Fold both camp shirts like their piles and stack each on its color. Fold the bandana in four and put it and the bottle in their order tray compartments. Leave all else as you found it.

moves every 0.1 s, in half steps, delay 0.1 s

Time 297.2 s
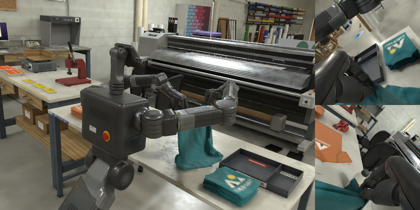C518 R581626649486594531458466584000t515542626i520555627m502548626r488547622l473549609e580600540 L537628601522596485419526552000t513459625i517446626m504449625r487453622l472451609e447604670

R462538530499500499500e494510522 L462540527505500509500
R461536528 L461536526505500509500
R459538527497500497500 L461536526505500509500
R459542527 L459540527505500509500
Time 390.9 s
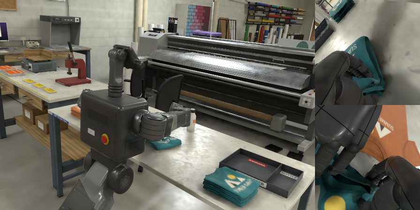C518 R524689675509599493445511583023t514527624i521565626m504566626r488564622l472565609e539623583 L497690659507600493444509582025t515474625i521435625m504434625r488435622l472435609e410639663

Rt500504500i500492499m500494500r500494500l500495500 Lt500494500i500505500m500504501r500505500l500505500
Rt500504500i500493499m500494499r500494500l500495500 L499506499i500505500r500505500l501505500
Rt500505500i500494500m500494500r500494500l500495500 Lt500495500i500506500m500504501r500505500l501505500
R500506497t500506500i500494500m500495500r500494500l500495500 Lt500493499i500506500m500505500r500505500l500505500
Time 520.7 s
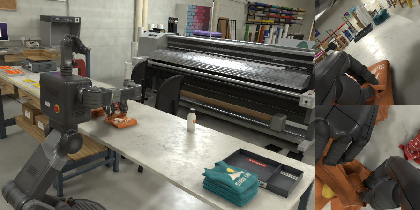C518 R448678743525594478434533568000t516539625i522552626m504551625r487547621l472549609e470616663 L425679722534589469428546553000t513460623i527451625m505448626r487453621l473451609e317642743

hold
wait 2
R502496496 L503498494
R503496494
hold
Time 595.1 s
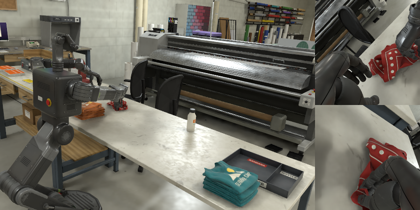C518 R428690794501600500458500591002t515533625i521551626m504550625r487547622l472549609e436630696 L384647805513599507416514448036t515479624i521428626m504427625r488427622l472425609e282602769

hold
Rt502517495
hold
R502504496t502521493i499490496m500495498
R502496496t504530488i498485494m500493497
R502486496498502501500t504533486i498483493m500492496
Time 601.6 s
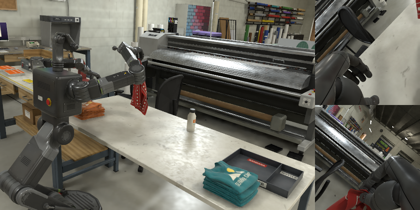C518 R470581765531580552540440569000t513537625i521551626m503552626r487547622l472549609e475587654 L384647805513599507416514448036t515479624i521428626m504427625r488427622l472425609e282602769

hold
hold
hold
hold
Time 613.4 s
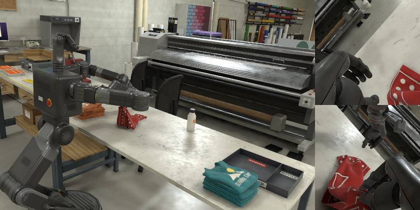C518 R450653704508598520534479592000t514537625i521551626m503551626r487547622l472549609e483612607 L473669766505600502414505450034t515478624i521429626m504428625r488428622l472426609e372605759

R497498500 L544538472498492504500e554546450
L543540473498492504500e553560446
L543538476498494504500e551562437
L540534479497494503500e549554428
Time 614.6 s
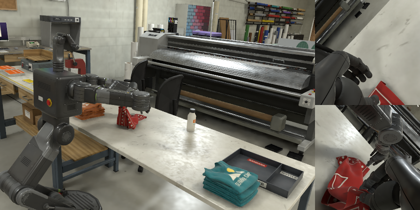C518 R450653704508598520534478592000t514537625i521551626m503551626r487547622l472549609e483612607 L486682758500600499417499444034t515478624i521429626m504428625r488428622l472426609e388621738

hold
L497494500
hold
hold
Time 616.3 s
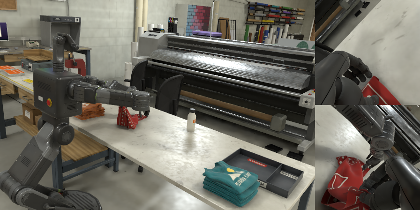C518 R450653705508598520534478592000t514537625i521551626m503551626r487547622l472549609e483612607 L485690757501600499418500443034t515478624i521429626m504428625r488428622l472426609e387625739

hold
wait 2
L497498500
L497502500
L497504500
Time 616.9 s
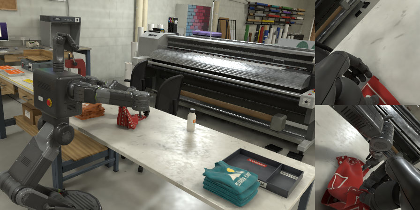C518 R450653705508598520534478592000t514537625i521551626m503551626r487547622l472549609e483612607 L485690757501600499418500443034t515478624i521429626m504428625r488428622l472426609e387626739

L496504498
L496504498
L497504500
L497506500
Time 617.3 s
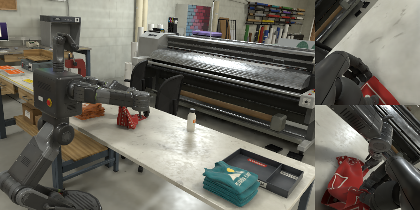C518 R450653704508598520534478592000t514537625i521551626m503551626r487547622l472549609e483612607 L485691757501600499418500443034t515478624i521428626m504428625r488428622l472426609e387626738

hold
hold
hold
Lt500495500i500506500m500505500r500505500l500506500
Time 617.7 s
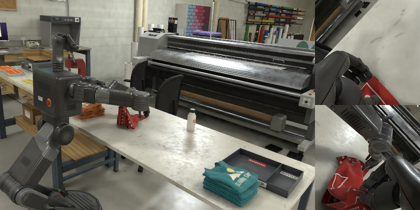C518 R450653704508598520534478592000t514537625i521551626m503551626r487547622l472549609e483612607 L485691757501600499418500443034t515478624i521429626m504428625r488428622l472426609e387626738

L494506500
Li500506500m500505500r500505500l501505500
L493506498t500495500i500507500m500505500r500505500l501505500
L493504498i500507500m500505500r500505500l500505500
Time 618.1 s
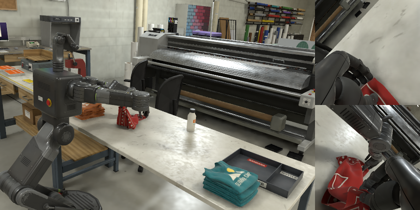C518 R450653704508598520534478592000t514537625i521551626m503551626r487547622l472549609e483612607 L485691757501600499418500443024t515473624i521433626m504435625r488434622l473433609e387626739

Lt500495500i500508499m500505500r500505500l500505500
L492506497t500496500i500509499m500505500r500505500l500505500
Lt500496500i500508499m500505500r500505500l500505500
L493504498t500496500i500506500m500506500r500506500l500505500
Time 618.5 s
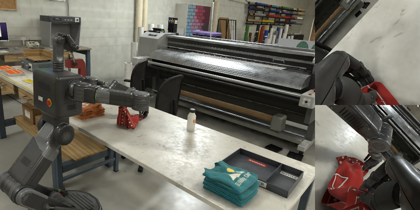C518 R450653704508598520534478592000t514537625i521551626m503551626r487547622l472549609e483612607 L485691757501600499418500443011t515468624i521443626m504441626r488441622l472440609e386626740

Lt500496500i500506500m500506500r500506500l500505500
Lt500495500i500506500m500506500r500506500l500505500
Lt500494500i500508499m500506500r500506500l500505500
Lt500498499i500508498m500507499r500506500l500505500
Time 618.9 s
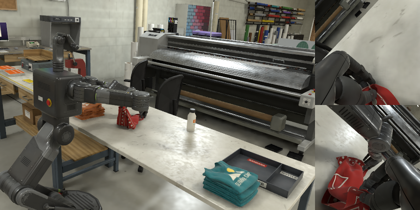C518 R450653704508598520534478592000t514537625i521551626m503551626r487547622l472549609e483612607 L485691757501600499418500443005t515467625i521446627m504447626r487449622l472446609e386626740

Lt500495499i499506499m500503499l500505500
Lt501489497i499508497m501503498
Lt501484496i499509497m501503498
hold
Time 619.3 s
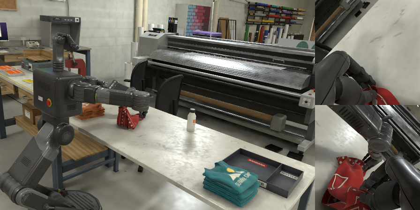C518 R450653704508598520534478592000t514537625i521551626m503551626r487547622l472549609e483612607 L485691757501600499418500443003t514467625i522449626m504448626r487453622l472451609e386626740

hold
Lt503487496i499507497m500504498
hold
hold
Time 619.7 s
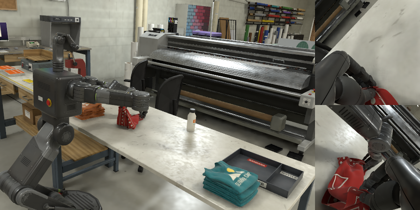C518 R450653704508598520534478592000t514537625i521551626m503551626r487547622l472549609e483612607 L484691756501600499418500443000t513464625i522451625m504449626r487453622l472451609e386626740

Lt503487496
Lt503486496
L497500503t504478492i498512495m500507497
L497494503t505470487i497516493m501509496
L496482501i497517492
L497468500502500499500t505469486
L494458500503500497500m500510495
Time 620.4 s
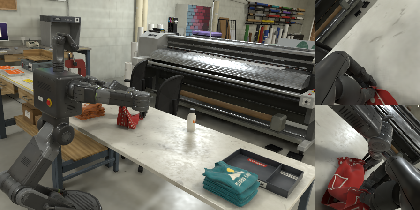C518 R450653705508598520534478592000t514537625i521551626m503551626r487547622l472549609e483612607 L484690757501600499418500443000t513461624i522452625m505449626r487453622l472451609e386625741

L493456501
L491454502503500495500
L490454504503502495500e483488526
L487454506503500495500e478492530
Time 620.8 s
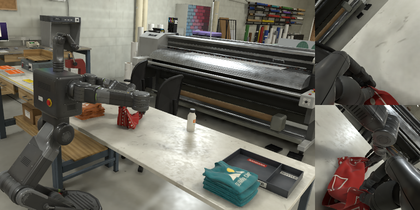C518 R450653704508598521534478592000t514537625i521551626m503551626r487547622l472549609e483612607 L484682757503600501418503443000t512461624i521451625m503449626r487453622l472451609e383621746

L481456506503500495500e478490530
L479458503503500495500e477484531
L477456501505500493500e475478530
L476460503503500495500
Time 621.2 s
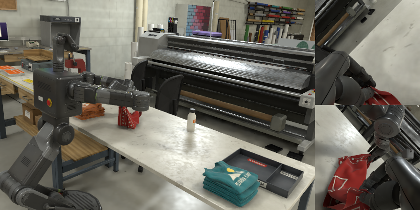C518 R450652705508598521534478592000t514537625i521551626m503551626r487547622l472549609e483612607 L481673758507600503418507443000t512461624i521451625m503449626r487453622l472451609e378618752

L476460503503500495500
L474462504503500495500
L473466502503500495500
L474470504
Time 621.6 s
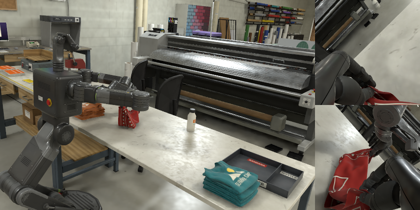C518 R450653705508598520534478592000t514537625i521551626m503551626r487547622l472549609e483612607 L477666759511599506419512443000t512461624i521451625m503449626r487453622l472451609e373615758

L480478504503500497500
L487486503502500499500
hold
hold
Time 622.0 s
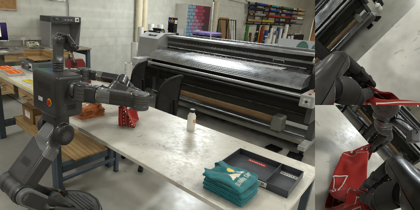C518 R450653704508598520534478592000t514537625i521551626m503551626r487547622l472549609e483612607 L474663760512599508419514443000t512461624i521451625m503449626r487453622l472451609e370614760

hold
hold
hold
R501498502 L493488501502500499500
R507500502 L488476505502500496500
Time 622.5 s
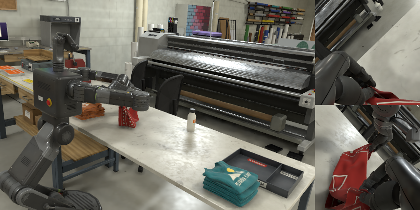C518 R450653705508598520534478592000t514537625i521551626m503551626r487547622l472549609e483612607 L474663759512599508419514444000t512461624i521451625m503449626r487453622l472451609e370614760

R514502504 L482458507503498495500
R518502503 L477446510505498493500
R522502504 L474438510506496492500e476468518
R524502503 L474436512506496492500e475466520
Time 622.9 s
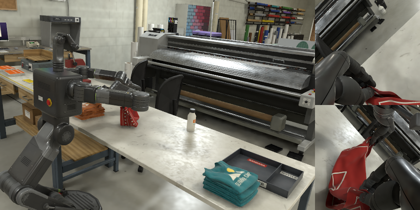C518 R454653705508598520534478592000t514537625i521551626m503551626r487547622l472549609e483612605 L470654761516598511420520443000t512461624i521451625m503449626r487453622l472451609e366610763

R525504505 L474436512506496492500e475466517
R525504507 L475434514506498492500
R526504509 L476430513505498490500
R524508509 L478434514505496490500
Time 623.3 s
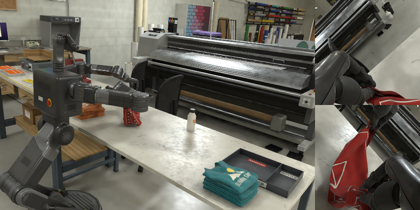C518 R459655707508598520534478592000t514537625i521551626m503551626r487547622l472549609e483613603 L466641764522596515423526442000t512461624i521451625m503449626r487453622l472451609e360604767

R525508510 L481432511508496491500
R525506510 L484432509508496491500
R525506510 L484432512508496491500e483468504
R525506510 L484430512508496491500e480466504
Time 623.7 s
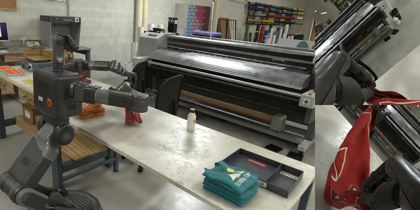C518 R465656709508598520534478592000t514537625i521551626m503551626r487547622l472549609e482613602 L464629766527594520426534442000t512461624i521451625m503449626r487453622l472451609e357599768

R523506512 L482432510508498491500e484468503
R522508513 L482434507508498491500e484474503
R522508513 L484438509508496491500e484476503
R522504513 L487436509508496491500
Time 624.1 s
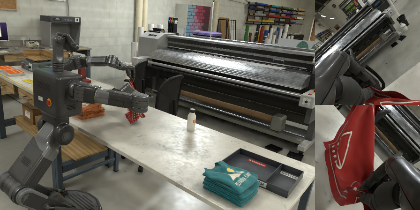C518 R470658711508598520534478592000t514537625i521551626m503551626r487547622l472549609e483613603 L461616768533591526430542442000t512461624i521451625m503449626r487453622l472451609e354593769

R518504508 L488450508505498493500
R510502505 L488462505503498495500
R503500503 L491480502
hold
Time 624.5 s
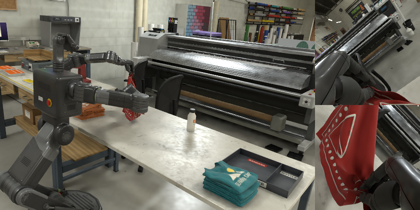C518 R472659712508598520534478592000t514537625i521551626m503551626r487547622l472549609e483614604 L460609770536589529432546442000t512461624i521451625m503449626r487453622l472451609e352591769

hold
hold
L497498500
hold
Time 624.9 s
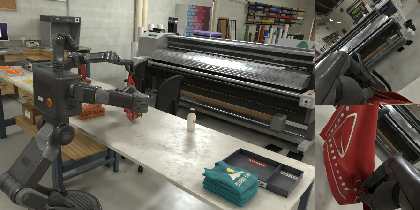C518 R473659713508598520534478592000t514537625i521551626m503551626r487547622l472549609e483614604 L460609770536589529432546442000t512461624i521451625m503449626r487453622l472451609e352591769

hold
hold
hold
hold
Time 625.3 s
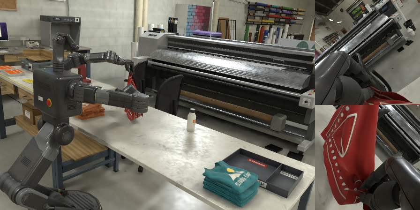C518 R472659713508598520534478592000t514537625i521551626m503551626r487547622l472549609e483614604 L460609770535589529432546442000t512461624i521451625m503449626r487453622l472451609e352591769

hold
Rt505530487i499484493m502491495r500502500l500501500
Rt503515494i500497498m501502498r499511501l497509501
Rt502493499i502514501m501515499r499521501l498518501
